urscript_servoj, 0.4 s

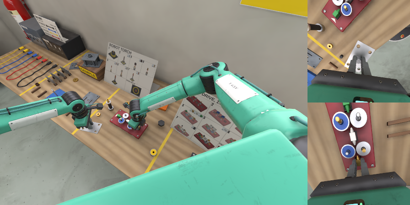R joints 68 20 -113 86 -114 57 -142, 531 -55 42, 5 4 -100, 64 -77 0, 13. L joints 74 38 -105 95 74 -68 -40, 565 190 140, 0 1 -100, -98 22 0, 15. Torso joints 832. Base. Head -18 53. Camera 127 -22 814, 57 -19 -80, -31 -95 0
servoj([1.1951, 0.3415, -1.9768, 1.5002, -1.9921, 0.9898, -2.4778]) # right
rq_move(225) # right
servoj([1.2987, 0.6570, -1.8313, 1.6616, 1.2849, -1.1810, -0.6976]) # left
rq_move(221) # left
set_torso([0.832])
set_base([0.000, 0.000, 0.0000])
set_head([-0.3140, 0.9254])

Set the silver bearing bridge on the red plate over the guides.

servoj([1.1901, 0.3398, -1.9794, 1.4929, -1.9944, 0.9821, -2.4885]) # right
rq_move(197) # right
servoj([1.2990, 0.6562, -1.8308, 1.6596, 1.2866, -1.1817, -0.6995]) # left
rq_move(255) # left
set_base([0.000, 0.000, 0.0005])
set_head([-0.3128, 0.9253])
